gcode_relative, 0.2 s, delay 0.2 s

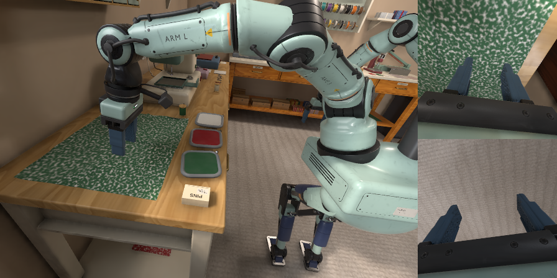R 363 3 685, 0 0 -100, 0 100 0, 94. L -247 743 838, 0 14 -99, -100 0 0, 48. Camera -609 525 1118, 84 3 -55, 10 -99 9

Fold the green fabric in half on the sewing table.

T2 G91 G1 X-19.9 Y-12.6 Z1.3 A-1.6 B0.0 C-0.1 S51.5
